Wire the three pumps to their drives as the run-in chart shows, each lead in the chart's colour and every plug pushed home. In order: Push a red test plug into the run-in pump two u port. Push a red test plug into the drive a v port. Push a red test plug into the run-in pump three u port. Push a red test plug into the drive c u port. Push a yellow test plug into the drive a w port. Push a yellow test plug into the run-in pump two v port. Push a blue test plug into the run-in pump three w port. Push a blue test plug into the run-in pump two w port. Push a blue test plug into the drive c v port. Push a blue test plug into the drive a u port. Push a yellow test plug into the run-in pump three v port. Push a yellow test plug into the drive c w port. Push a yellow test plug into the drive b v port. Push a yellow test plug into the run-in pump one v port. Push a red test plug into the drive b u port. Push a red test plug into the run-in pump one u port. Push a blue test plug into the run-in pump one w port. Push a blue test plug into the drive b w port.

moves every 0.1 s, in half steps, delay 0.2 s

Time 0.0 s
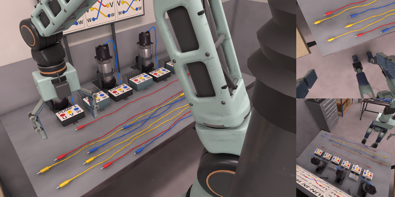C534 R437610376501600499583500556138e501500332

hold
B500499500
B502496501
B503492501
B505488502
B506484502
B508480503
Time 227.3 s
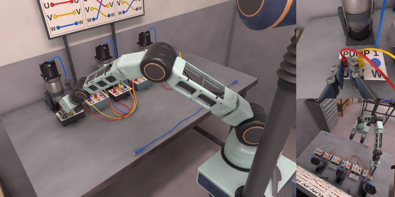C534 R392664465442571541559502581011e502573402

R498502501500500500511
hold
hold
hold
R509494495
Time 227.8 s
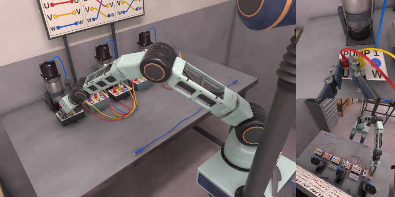C534 R392665465443571541559502581022e502574402

R531482479
R554466465496504501500
R578452463483514499500
R589448470468522498503
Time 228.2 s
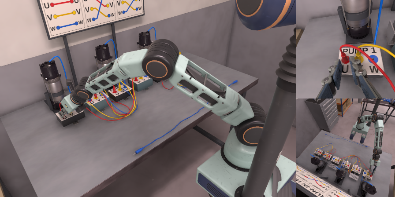C534 R396662462442571541559502581022e504570400

R585454482459528497500
R577462491454532496500
R575470490454534496500
R573478486455532498500
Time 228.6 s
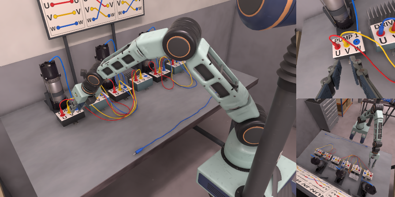C534 R414651457449580533572519567025e518556399

R576484481453532499500
R576490481453534497500
R576496474453534497500
R575502471454532496500
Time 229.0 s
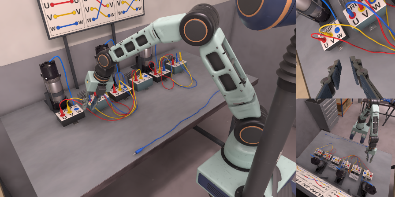C534 R430647453456588516585536538025e531548404

R575506471454532496500
R574510469453532499500
R574514469453532499500
R573516467453532497500
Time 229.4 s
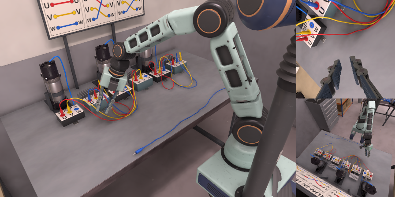C534 R446647447459591497591542503025e540544406

R571520466453532497500
R571524468453532499500
R571528468455532498500
R569530468454532496500
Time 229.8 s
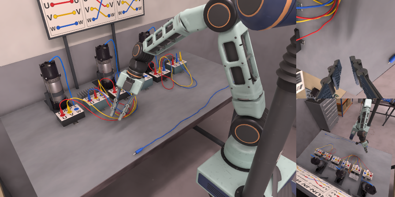C534 R462651440456587477587536467025e548541408

R569532468454532496500
R571536468455532498500
R576542464457532498500
R576544462463526498500
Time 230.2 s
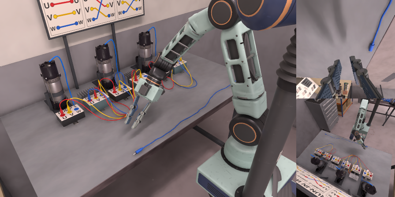C534 R477657433449577461576518437025e552541412

R570544464477516499500
R552534474489506499500
R527518487495502497500
hold
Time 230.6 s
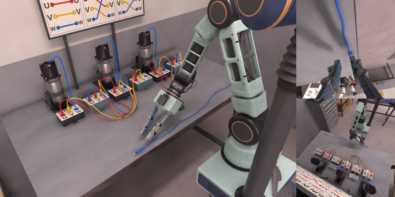C534 R493666425442567454563502423025e553542418

R500500500
hold
R494500496
R480504484500498500500
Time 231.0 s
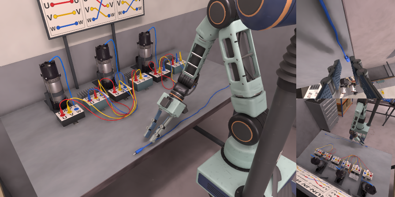C534 R495667424442567453563500422025e553543419

R464512470500494500500
R453520461500492500500
R456524462500494500500
R473526475500496500500
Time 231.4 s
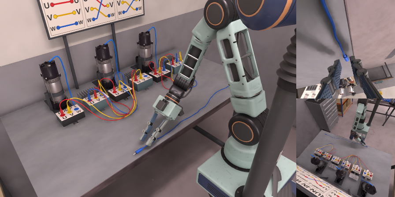C534 R489669419444567451566500425025e551543419

R490522491
R497516499
R500508500
R500508500
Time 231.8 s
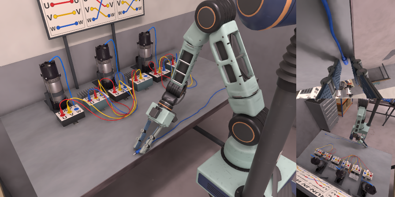C534 R484674415445567450568500426025e545546422

R500508500502500499475
hold
hold
hold
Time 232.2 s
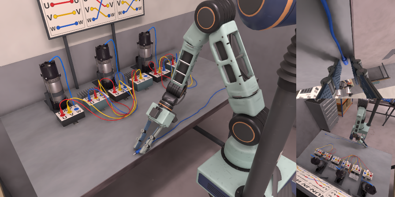C534 R484674415445566449568500426022e545547423

hold
hold
hold
hold
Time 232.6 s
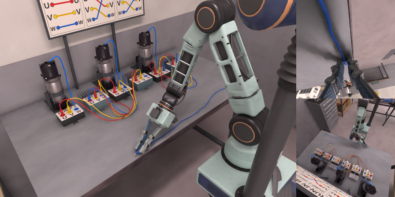C534 R484674414445566449568500427011e545547423

R485482518504500499500
R470456531508498499500
R460432537519486500500
R449424543532476502500
R439428546540470501500
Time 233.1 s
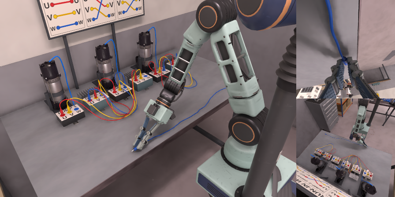C534 R481670418446568451569502427011e547545420

R435440545542470501500
R433452546541470503500
R431462546541470503500
R427470548543468502500
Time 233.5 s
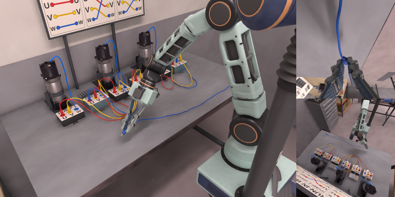C534 R469655427455580461582519446011e550541410

R427474546543468502500
R427476546543470502500
R429480545543470502500
R429482547543468502500
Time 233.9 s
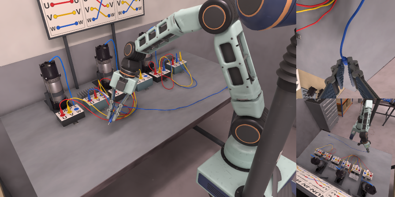C534 R454648438462590477591533476011e544543409

R432484548543470502500
R434484548543470502500e458518489
R438486546543470502500e460520488
R436490547543468502500e463520491
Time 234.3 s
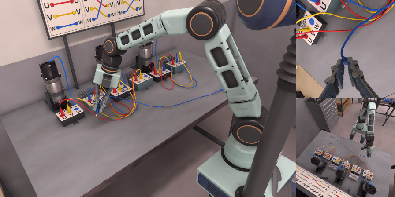C534 R438644448464593498593536509011e535547409

R438492548543468502500
R441494549543468502500
R443496551543468502500
R444500553543468502500
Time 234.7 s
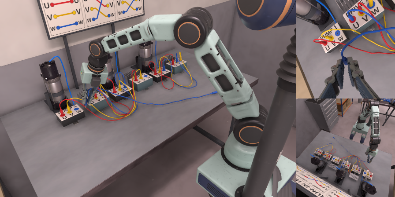C534 R424641458461590518586529542011e526551407

R446508552543470502500
R453534548541470503500
R459560541537472502500
R474576530523482501500
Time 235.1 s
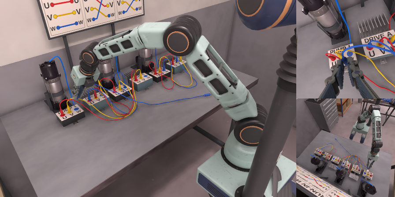C534 R412641470454582535573512567011e519557407

R490570514511494501500
R499544504
hold
hold
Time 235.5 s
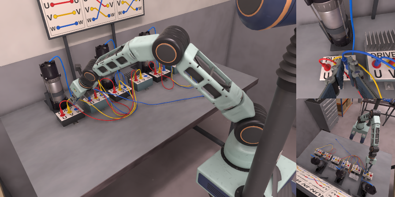C534 R405655476448574542563500578011e511564408

hold
R500502500
hold
R503504501
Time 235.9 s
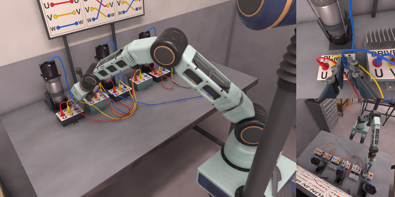C534 R406657476448574543563500578011e511565408

R503508503499500503500
R501510504
R501512502
R500512500
R500512500
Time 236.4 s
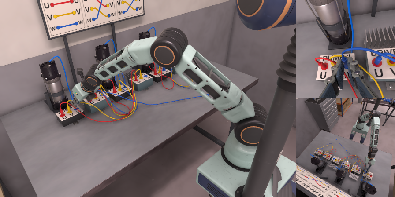C534 R406658476447573542563501578011e511565408

R500512500
R502512499
R502512499
R499514498
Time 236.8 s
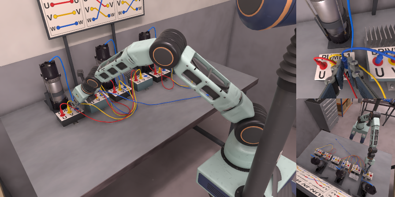C534 R406660476447573542563501578011e510566408

R499518498
R501520497
R501522497
R501522497
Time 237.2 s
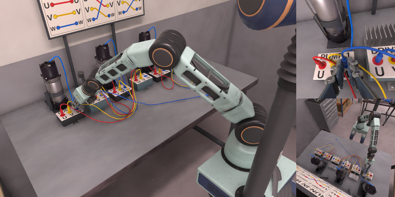C534 R406662476446573543563501578011e509566408

R501526497497500497500
R503530497
R503534497
R503538497
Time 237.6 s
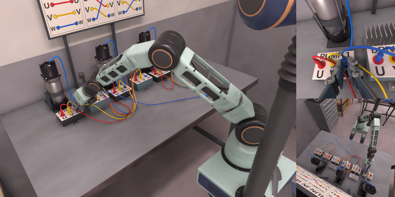C534 R406663476446572543563501578011e509567407

R505542496
R505538496
R507542496
R509548495
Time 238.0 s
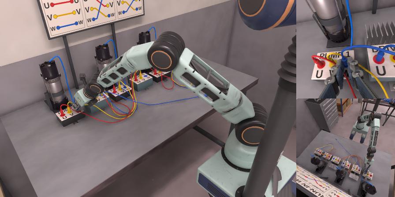C534 R406664476444571543563501578011e508567407

R509552495
R509556495
R496506501499500498500
hold
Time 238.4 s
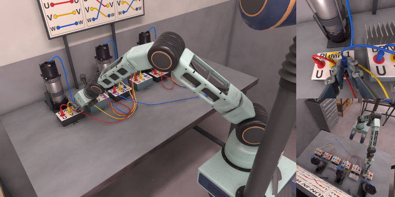C534 R406664476443570544563502578011e508568406

hold
hold
hold
hold
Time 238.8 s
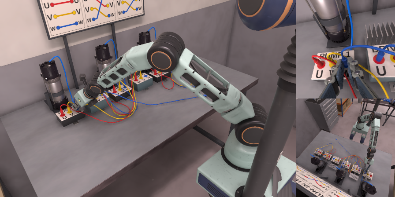C534 R406664476444570544563501578011e508567406

R496510501
R496512501
hold
R498512501
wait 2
R498502501500500500500
hold
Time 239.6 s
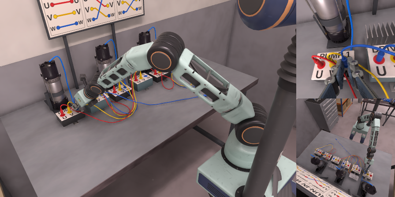C534 R406664476443570544563501578011e508567406

hold
hold
R500500500
hold
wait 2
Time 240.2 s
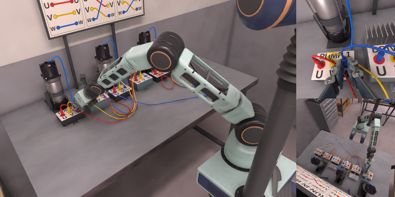C534 R406664476443570544563501578011e508567406

R500500500500500500511
hold
hold
hold
R503502497
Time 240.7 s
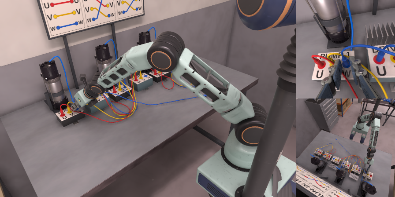C534 R406664476443570544562501578022e508567406

R522494484497500499500
R545482470499500496500
R570462464499496490503
R591448469496492482503
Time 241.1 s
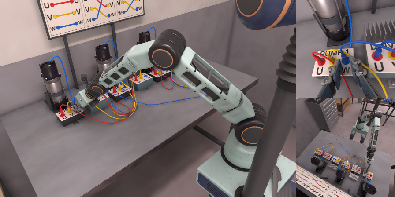C534 R409663474444570543563502578022e509565405

R607442491494488470500
R613446509491484461500
R616456520490482457500
R620464525492480456500
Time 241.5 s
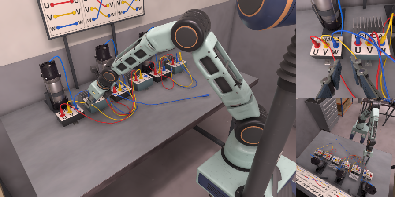C534 R429652469453579538557494582025e525552404

R619478527491480454500
R620488531491482454500
R622496537491482454500
R620504538489482455500
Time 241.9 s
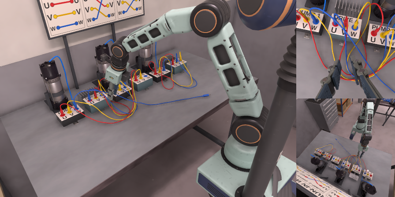C534 R455646475476593527541484590025e539545411

R621510540491482454500
R623512541491480454500
R623510539491480454500
R622512541491482454500
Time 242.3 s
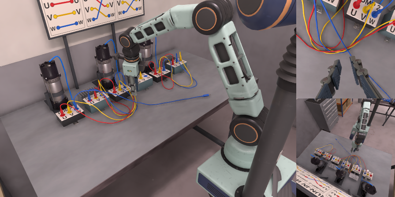C534 R481646482503598520522480596025e542545416

R623514541493482454500
R625518538493482454500
R620522536492482456500
R618528538492482456500
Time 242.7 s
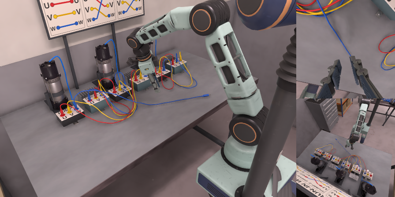C534 R507649491532593516501483598025e541548421

R618536536491480454500
R613542536494482456500
R608548533495484461500
R605552530495486468500
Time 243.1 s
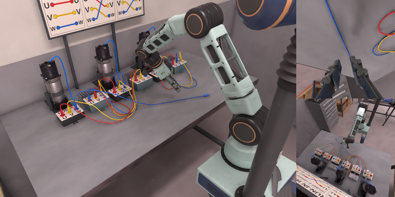C534 R532656498558580516483492598025e538552427

R584546524497490480500
R561536519499494490500
R533518510
hold
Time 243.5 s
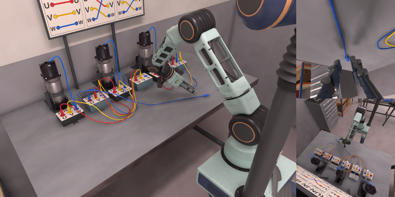C534 R553666504571568520474499596025e535558434

hold
hold
R516504505500502500500
R537508511
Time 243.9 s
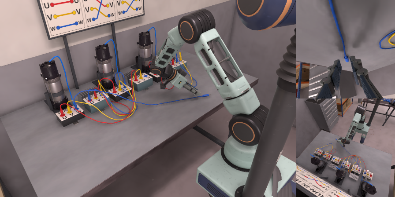C534 R555667505571567520473499596025e535559435

R556518517500504500500
R559524518500504500500
R540526512
R516524505500502500500
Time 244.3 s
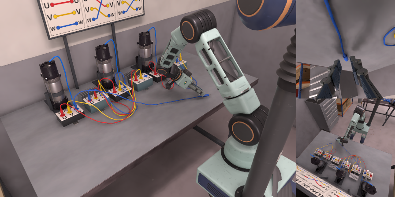C534 R564670508572567518476500597025e537559437

R503516501
R500510500
R500506500
hold
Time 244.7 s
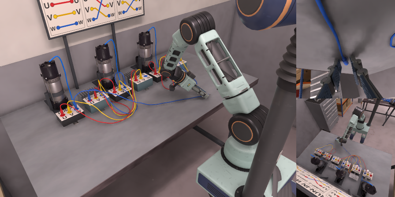C534 R568674509572567517477500597025e537562441

hold
R500506500500500500475
hold
hold
hold
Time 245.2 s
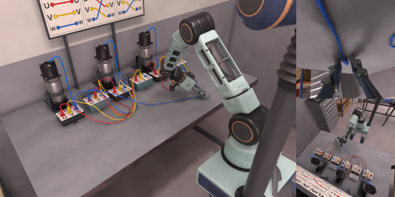C534 R568674508573567517477500597021e537562441

hold
hold
hold
hold
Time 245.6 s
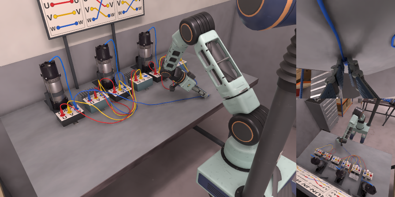C534 R568674508573567517477500597011e536562441

R486480509501500502500
R472452516502502506500
R456426519506510519500
R444416521513518532500
R439422519513522538500
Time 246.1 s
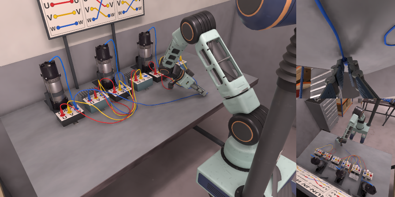C534 R565670510571568517477499597011e538560439

R432432517513524540500
R424444513516524541500
R421454510516524541500
R419462510515526544500
